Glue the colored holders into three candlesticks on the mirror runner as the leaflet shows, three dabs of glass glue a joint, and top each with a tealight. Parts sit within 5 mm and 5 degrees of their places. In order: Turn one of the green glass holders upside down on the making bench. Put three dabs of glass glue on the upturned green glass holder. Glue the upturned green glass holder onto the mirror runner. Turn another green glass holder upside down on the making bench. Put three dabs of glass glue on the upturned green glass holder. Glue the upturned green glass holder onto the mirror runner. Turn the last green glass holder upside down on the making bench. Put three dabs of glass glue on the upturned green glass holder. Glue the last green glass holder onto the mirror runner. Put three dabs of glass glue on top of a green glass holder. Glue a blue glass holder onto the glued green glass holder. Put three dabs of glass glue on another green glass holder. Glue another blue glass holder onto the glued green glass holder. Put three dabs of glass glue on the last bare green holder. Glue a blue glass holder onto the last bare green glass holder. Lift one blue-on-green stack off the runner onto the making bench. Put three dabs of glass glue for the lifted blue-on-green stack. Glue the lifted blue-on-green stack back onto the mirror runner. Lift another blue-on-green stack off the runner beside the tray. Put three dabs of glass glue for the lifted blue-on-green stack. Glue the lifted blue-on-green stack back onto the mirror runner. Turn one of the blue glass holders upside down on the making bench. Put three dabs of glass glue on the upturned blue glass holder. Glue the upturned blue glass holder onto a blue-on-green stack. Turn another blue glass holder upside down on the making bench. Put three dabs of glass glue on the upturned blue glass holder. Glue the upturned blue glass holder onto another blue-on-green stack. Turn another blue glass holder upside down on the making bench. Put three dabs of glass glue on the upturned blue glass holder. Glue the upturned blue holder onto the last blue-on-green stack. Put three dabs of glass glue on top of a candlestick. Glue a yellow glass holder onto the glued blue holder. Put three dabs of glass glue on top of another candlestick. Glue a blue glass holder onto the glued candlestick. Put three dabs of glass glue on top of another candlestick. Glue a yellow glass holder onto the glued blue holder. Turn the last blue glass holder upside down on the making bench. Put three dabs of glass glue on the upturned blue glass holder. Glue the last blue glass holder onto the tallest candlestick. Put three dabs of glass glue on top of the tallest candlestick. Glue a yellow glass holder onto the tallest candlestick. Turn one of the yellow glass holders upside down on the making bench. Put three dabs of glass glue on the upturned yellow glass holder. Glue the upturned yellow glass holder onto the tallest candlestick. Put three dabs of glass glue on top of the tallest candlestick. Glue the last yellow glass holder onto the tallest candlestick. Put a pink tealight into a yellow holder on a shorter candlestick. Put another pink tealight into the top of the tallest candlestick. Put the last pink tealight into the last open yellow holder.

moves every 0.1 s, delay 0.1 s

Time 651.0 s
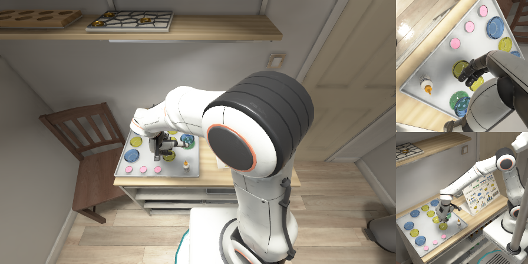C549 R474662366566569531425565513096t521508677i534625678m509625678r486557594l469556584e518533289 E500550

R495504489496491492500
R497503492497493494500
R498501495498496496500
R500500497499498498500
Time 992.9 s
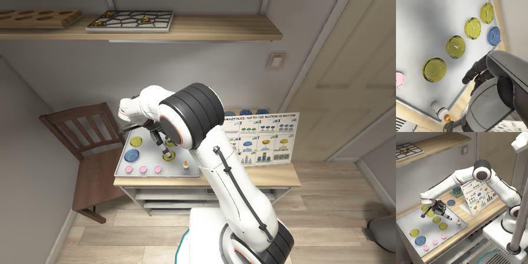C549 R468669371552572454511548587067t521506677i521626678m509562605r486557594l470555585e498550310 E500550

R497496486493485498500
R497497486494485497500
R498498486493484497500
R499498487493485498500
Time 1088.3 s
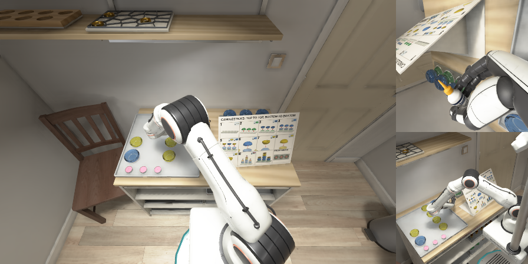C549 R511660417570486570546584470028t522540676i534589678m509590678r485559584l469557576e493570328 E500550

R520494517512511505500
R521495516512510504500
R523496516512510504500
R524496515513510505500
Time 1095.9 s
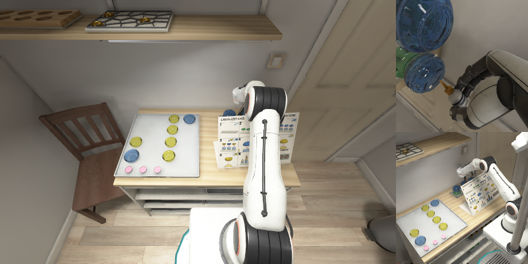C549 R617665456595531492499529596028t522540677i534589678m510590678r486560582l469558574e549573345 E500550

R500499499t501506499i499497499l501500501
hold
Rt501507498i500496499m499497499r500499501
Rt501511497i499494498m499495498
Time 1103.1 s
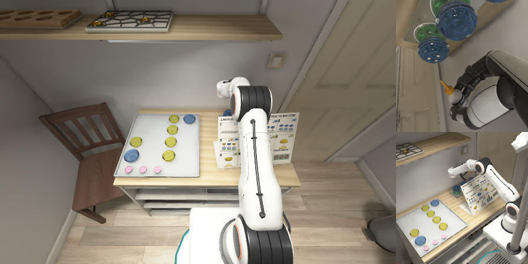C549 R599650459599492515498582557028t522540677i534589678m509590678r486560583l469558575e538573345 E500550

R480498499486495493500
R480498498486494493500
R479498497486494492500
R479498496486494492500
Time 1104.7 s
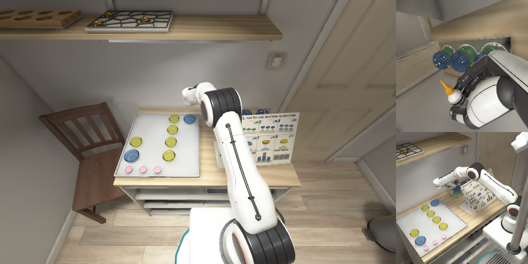C549 R552652454577491563531592475028t522540677i534589678m509590678r486559584l470558576e516573342 E500550

R462506478488496497500
R460506473489497498500
R460506467491498498500
R460506463494500499500
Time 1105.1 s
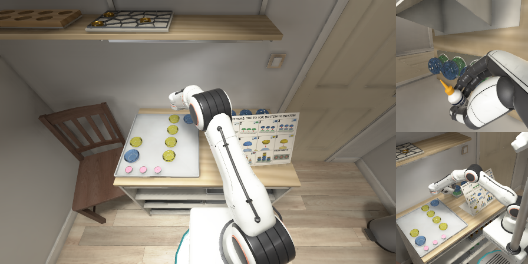C549 R535655445572501570538583460028t522540677i534589678m509590678r486559584l470558576e508572338 E500550

R463505460498502501500
R466504457501504502500
R471503455504505503500
R474503453506506503500
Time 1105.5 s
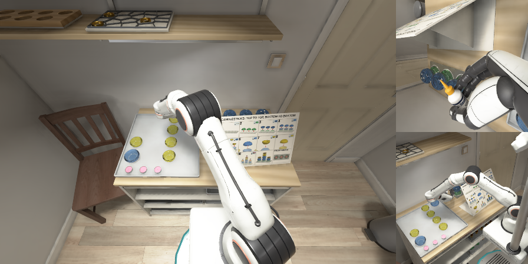C549 R518658428572504569538581455028t522540677i534589678m509590678r486559584l470558576e500569331 E500550

R477504451508506503500
R480505451509506503500
R482505448509505503500
R484505447507503502500
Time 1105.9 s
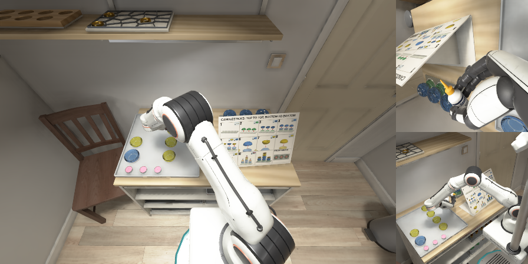C549 R507660407577500564531587462028t522540677i534589678m509590678r486559584l470558576e494564323 E500550

R486506448504500499500
R488507452501497497500
R490506457497494496500
R491505463494492494500
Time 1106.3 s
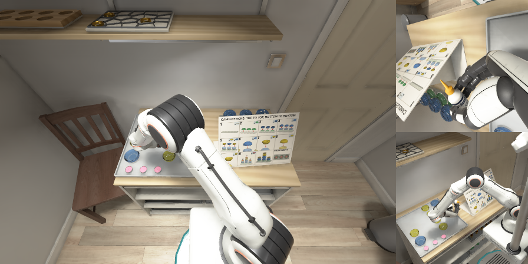C549 R500663386576496564532589468028t522540677i534589678m509590678r486559584l470558576e489560313 E500550

R493506471492490493500
R495506477490490492500
R496505482489490492500
R496505486489490492500
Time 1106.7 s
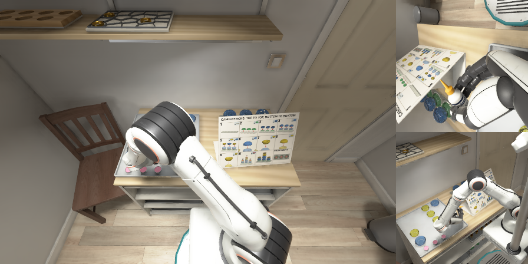C549 R496666373565496576546581464028t522540677i534589678m509590678r486559584l470558576e484558306 E500550

R497504488489490491500
R497504488488490491500
R497504489489491491500
R496504490489491491500
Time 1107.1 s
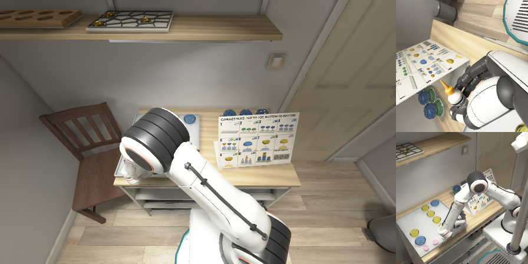C549 R493668368552503585563566460028t522540677i534589678m509590678r486559584l470558576e482558302 E500550

R496504491489491491500
R496505491489491491500
R497505491489491491500
R497505492489491491500
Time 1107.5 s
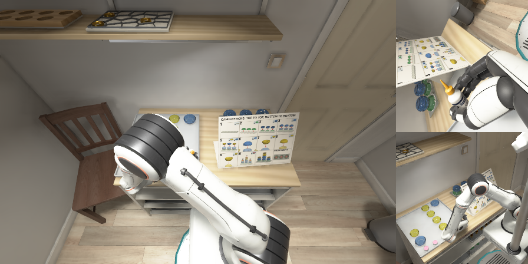C549 R490671364540512591577550460028t522540677i534589678m509590678r486559584l470558576e479559299 E500550

R497504492489491490500
R497505492490491490500
R497505492490491490500
R497506491489491489500
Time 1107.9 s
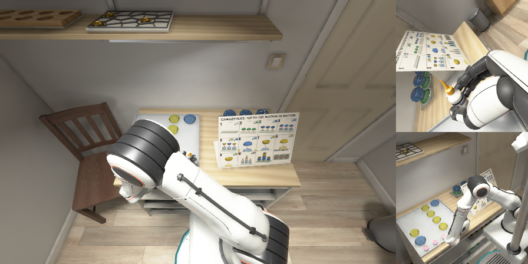C549 R488674361530522593588531465028t522540677i534589678m509590678r486559584l470558576e477560295 E500550

R498505491489491489500
R498505492490492490500
R498506493490492491500
R498508494491493492500
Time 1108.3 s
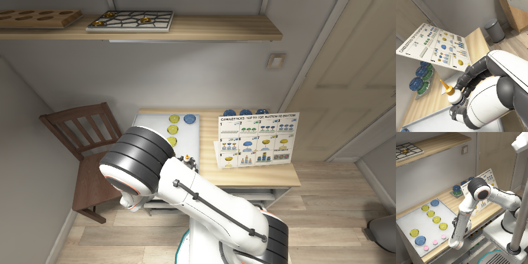C549 R486677357521533592596511474028t522540677i534589678m509590678r486559584l470558576e475561292 E500550

R499510496494495494500
R500513498496497496500
R501516499
R501516500
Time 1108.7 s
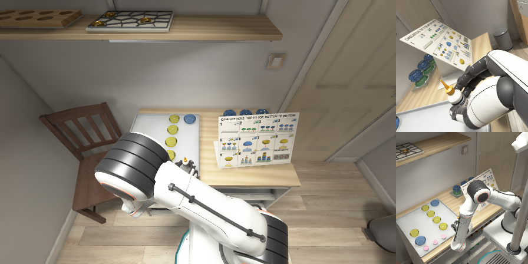C549 R485683355518541589598498481028t522540677i534589678m509590678r486559584l470558576e472563291 E500550

R501514501500500500500
R501512501
R501509500
R502505500
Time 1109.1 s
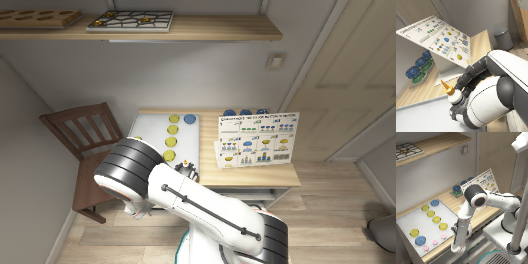C549 R485689355518541590598498482028t522540677i534589678m509590678r486559584l470558576e469569292 E500550

R501502500
hold
hold
hold
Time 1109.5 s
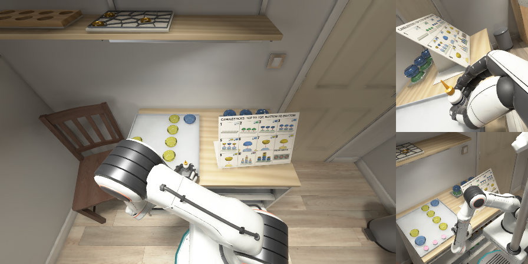C549 R485691355518541589598498482028t522540677i534589678m509590678r486559584l470558576e468570293 E500550

hold
hold
R502499500
hold
hold
R501500500
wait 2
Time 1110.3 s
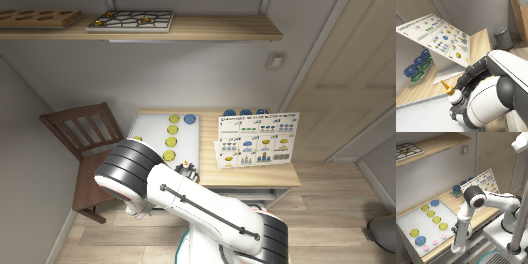C549 R486691355517541589598498482028t522540677i534589678m509590678r486559584l470558576e468570293 E500550

R501500500
R501502499500499500500
R501503499
R501502499
R501499500
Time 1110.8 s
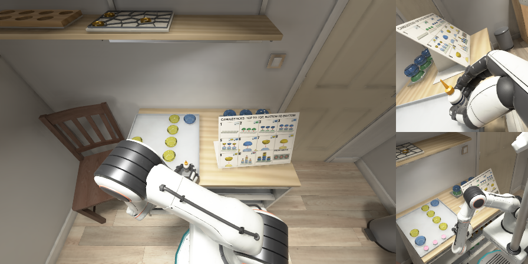C549 R486692355517541590598498482028t523540677i534589678m509589678r486559584l470558576e468571293 E500550

hold
hold
hold
hold
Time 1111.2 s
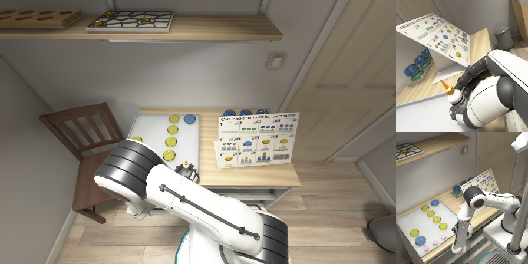C549 R486691355517541589598498483028t523540677i534589678m509589678r486559584l470558576e468570293 E500550

hold
R500499500t500504499i500499500m500498499
Rt500501500i500499500m500499500
Rt500499500i500501500m500501500
Rt500498500i500502500m500502500
Rt500498500i500503500m500503500
Rt500497500i500503500m500503500
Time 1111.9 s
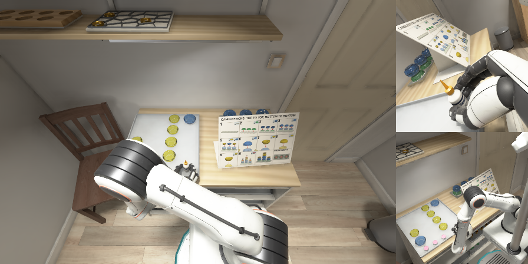C549 R485691355517541589598498483031t522538677i534590678m509591678r486559584l470558576e468570293 E500550

Rt500493500i500509500m500508500r500499503l500499502
Rt499489500i500513500m500513500r500501504
Rt499487500i500515500m500515500r500500505l500499502
Rt499492500r500501504l500499502
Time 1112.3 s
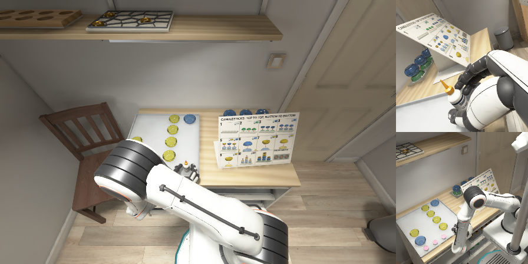C549 R485691355517541589598498483047t522531677i534600678m509600678r486559586l469557577e468570293 E500550

Rr500500503l500500502
Rr500500503l500500502
Rr500499502l501500502
Rr500499502l500500502
Rl500500502
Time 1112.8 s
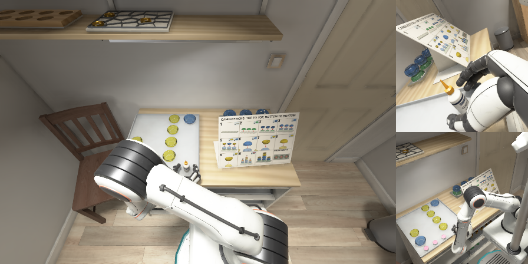C549 R485691355517541589598498483065t521523677i534609678m509610678r486559592l469556581e468570293 E500550

Rr500499501l500500503
Rr500499501
hold
Rl501499501
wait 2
R501497497t500496500i500504500m500504500
R500494493t500491500i500510500m500510500
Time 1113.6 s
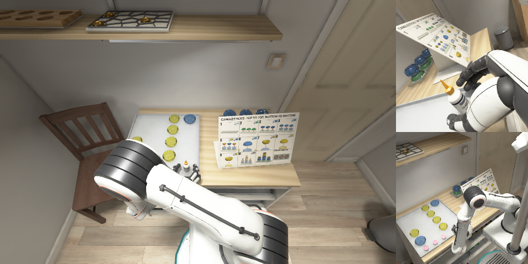C549 R485691355517541589598498483065t521523677i534610678m509610678r486557594l470555585e468570293 E500550

R499490487t500490500i500510500m500510500
R498486482500500501500
R497484480500501502500
R497484480501502502500
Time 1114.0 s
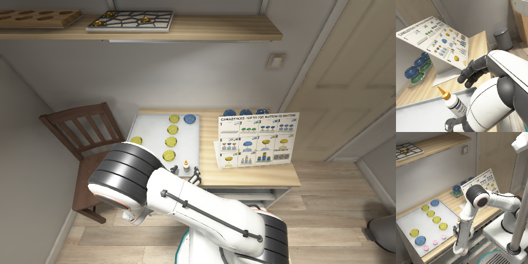C549 R484687349516542589598499483086t521513677i534620678m509620678r486557594l470555585e469567288 E500550

R497486484502504504500
R496489488504507507500
R495492494505509510500
R495494499506510512500
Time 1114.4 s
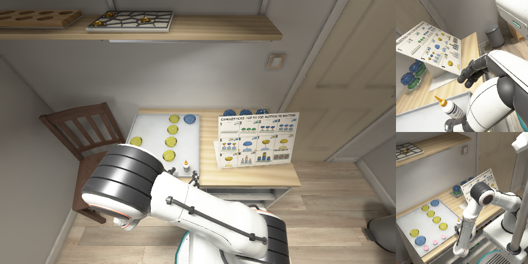C549 R483681342520539590597508475086t521513677i534620678m509620678r486557594l470555585e472561284 E500550

R495494501506511513500
R495494500506512513500
R494495500506511512500
R494495500506511512500
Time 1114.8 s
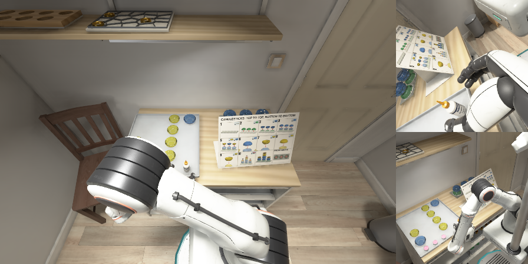C549 R480678342528535589588528461086t521512677i534620678m509620678r486557594l470555585e475558285 E500550

R494494500506511512500
R494494500506511512500
R494494500507511512500
R493494500507511511500
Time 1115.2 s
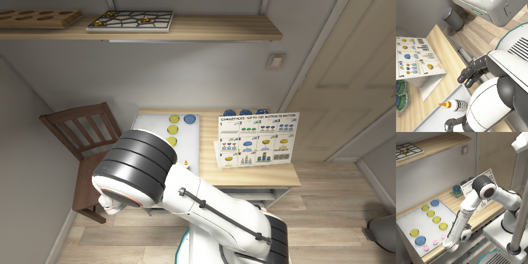C549 R478676342537532587573548451086t521512677i534620678m509620678r486557594l470555585e478555287 E500550

R493495501507512511500
R492495502507512511500
R492494502506511511500
R492493501507511511500
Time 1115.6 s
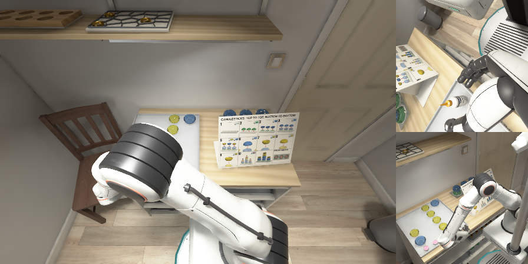C549 R474674342548530583554564446086t521512677i534620678m509620678r486557594l470555585e480554288 E500550

R493493502507512511500
R492494503507512511500
R492493504508512510500
R493493504508512509500
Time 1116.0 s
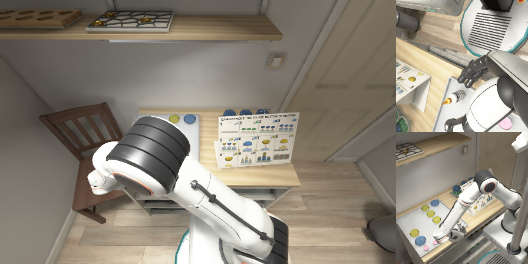C549 R471671343557529576533577446086t521512677i534620678m509620678r486557594l470555585e483551289 E500550

R492493505508512510500
R493494505508512510500
R493493506509512509500
R493493507509512509500
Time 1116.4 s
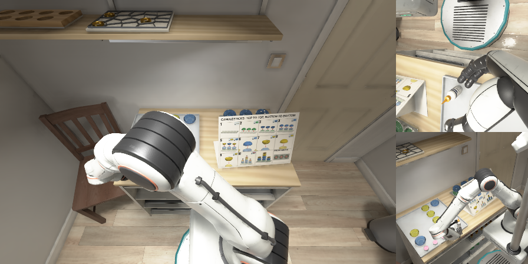C549 R468668345567529568511587452086t521512677i534620678m509620678r486557594l470555585e485550291 E500550

R493494508509512509500
R494494509508512508500
R494494510509512508500
R494494510509512508500
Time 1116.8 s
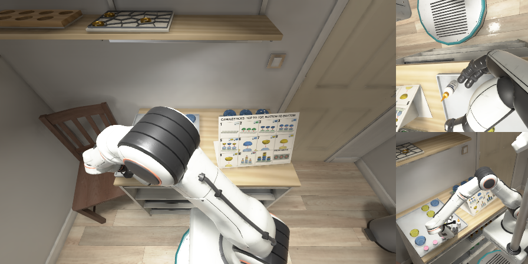C549 R465665348576529558491593464086t521512677i534620678m509620678r486557594l470555585e487549293 E500550

R495494509509512508500
R495494511510512507500
R496495512510512507500
R496496511510512507500
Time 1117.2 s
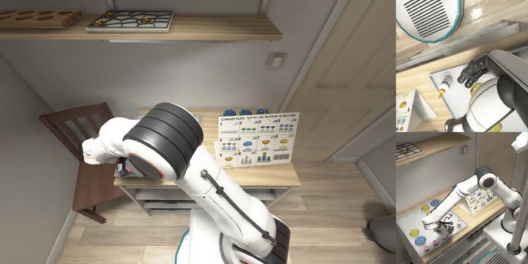C549 R463663352583530547475595482086t521512677i534620678m509620678r486557594l470555585e488549295 E500550

R497495512510512507500
R497495513510512506500
R497495514511512506500
R498497514511512506500
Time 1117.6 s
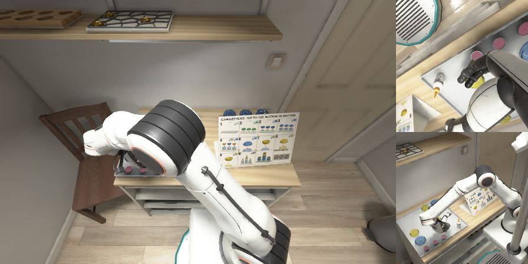C549 R461662357588533535464593502086t521512677i534620678m509620678r486557594l470555585e489549297 E500550

R499497516511512507500
R499498516511512507500
R499498513509510505500
R499499511508509504500
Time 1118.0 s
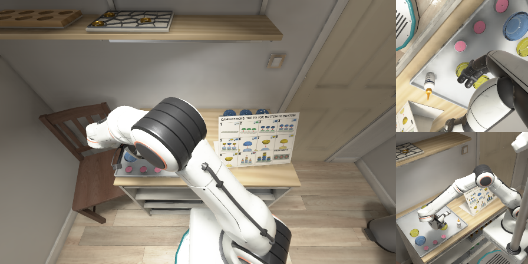C549 R460661363590537523458587525086t521512677i534620678m509620678r486557594l470555585e490550299 E500550

R499498508506506503500
R500498504504503502500
hold
R501499500
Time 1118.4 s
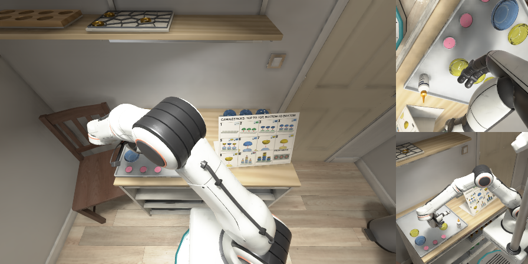C549 R460661366591538518458584535086t521512677i534620678m509620678r486557594l470555585e489551300 E500550

hold
hold
R501500501501501501500
R501500504503503502500
R501501508505506503500
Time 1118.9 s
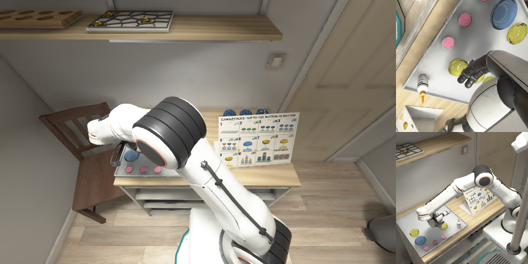C549 R460661367590539518457583536086t521512677i534620678m509620678r486557594l470555585e490551300 E500550

R500501512507509504500
R500500515510511505500
R500500516511512506500
R500500516511512506500
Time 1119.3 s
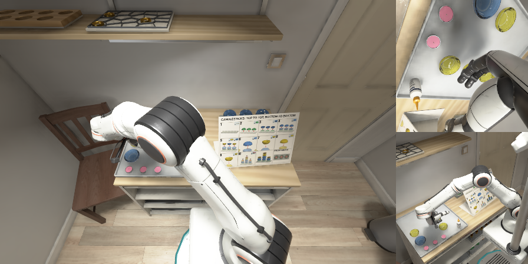C549 R460662372590543510459575552086t521512677i534620678m509620678r486557594l470555585e489552303 E500550

R500501517511512506500
R502502518511511506500
R502501519511511507500
R502501517511511507500
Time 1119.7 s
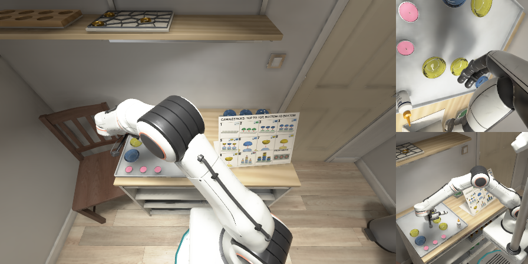C549 R459663380586550501464561570086t521512677i534620678m509620678r486557594l470555585e489554306 E500550

R502502518511512507500
R502503517510512507500
R502502517510511507500
R503502517510512507500
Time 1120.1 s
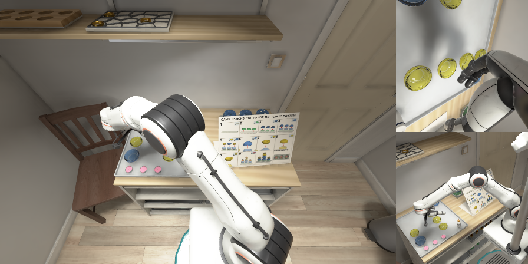C549 R459665387580560493473546585086t521512677i534620678m509620678r486557594l470555585e489556309 E500550

R503502517511512507500
R502503516510511507500
R502503517510512507500
R502502516509512508500
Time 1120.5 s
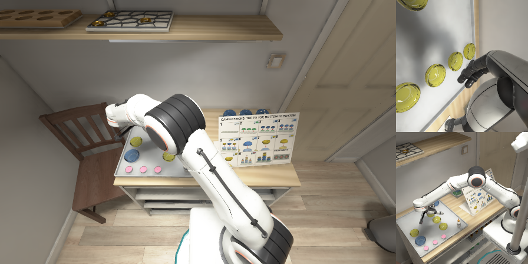C549 R460667395571570489486530594086t521512677i534620678m509620678r486557594l470555585e490558312 E500550

R502502515509512508500
R503502515509512508500
R502503515509512508500
R502502514509512509500
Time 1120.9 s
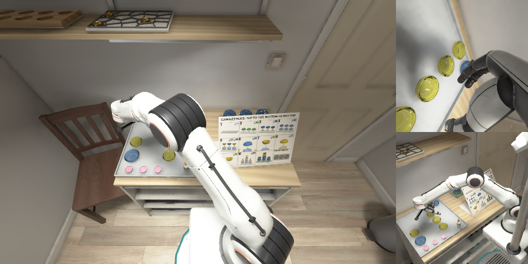C549 R460669402559579486502516599086t521512677i534620678m509620678r486557594l470555585e490560315 E500550

R502503514509512509500
R502502515508512509500
R502502514507513509500
R503502513507513509500
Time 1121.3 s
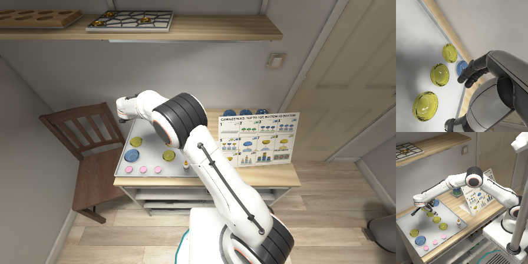C549 R459671409545588486520505598086t521512677i534620678m509620678r486557594l470555585e491562318 E500550

R503502513508513509500
R502500513508513509500
R502501513507513509500
R503501513507513509500
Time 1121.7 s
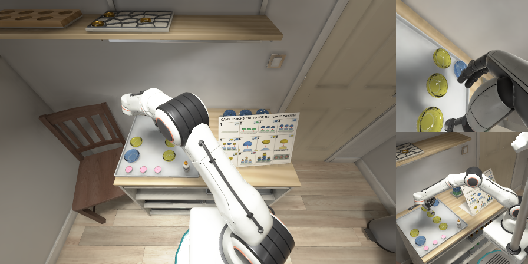C549 R459673415530595488539499592086t521512677i534620678m509620678r486557594l470555585e492563321 E500550

R503501513507513509500
R503501512506513509500
R504501511506512509500
R504500511506513509500
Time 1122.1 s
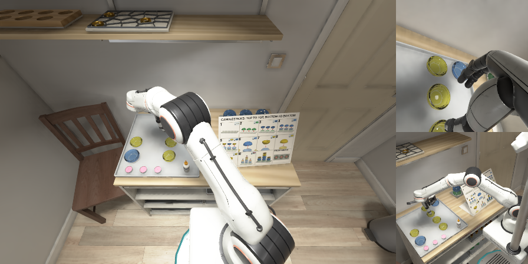C549 R459674421514599493557498582086t521512677i534620678m509620678r486557594l470555585e494565323 E500550

R504501510506512509500
R503505509505509507500
R503510507503507505500
R501515503502504503500
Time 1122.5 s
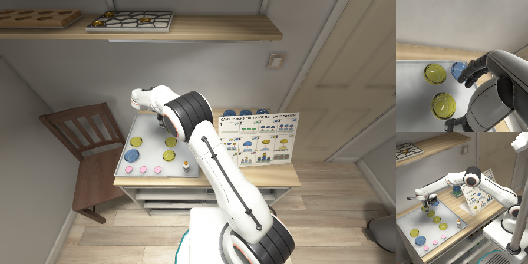C549 R459676426502600499570499571086t521512677i534620678m509620678r486557594l470555585e495566325 E500550

R501518500
R500517499
R500514499
R501510499
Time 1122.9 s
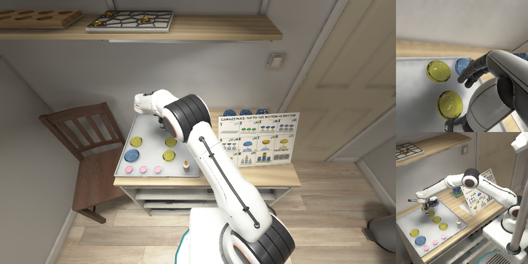C549 R459684427500600500572500570086t521512677i534620678m509620678r486557594l470555585e494570328 E500550

R501505499
R501502499
hold
hold
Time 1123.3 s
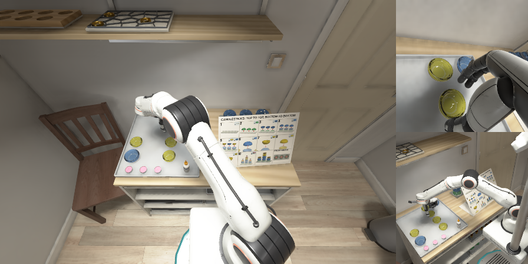C549 R459687427500600500572499570086t521512677i534620678m509620678r486557594l470555585e493571328 E500550

hold
hold
R501498499
R501498498
R501498498
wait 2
R501502499
